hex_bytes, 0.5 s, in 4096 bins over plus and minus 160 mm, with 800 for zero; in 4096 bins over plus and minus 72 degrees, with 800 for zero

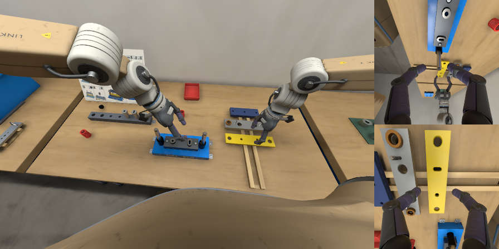R 318 513 286, 0 100 -1, -12 -1 -99, 66, tips 0 -41 146, 0 41 147. L -13 386 234, 46 89 0, -7 3 100, 44, tips 0 31 146, 0 -30 146. Base. Head -9 56. Camera 597, 0 83 55, 100 0 0

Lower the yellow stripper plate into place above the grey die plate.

7F68078EE80080A7DB7B3800800800800800800A917CB6837CC85C741A67800800800800800800800800800800800
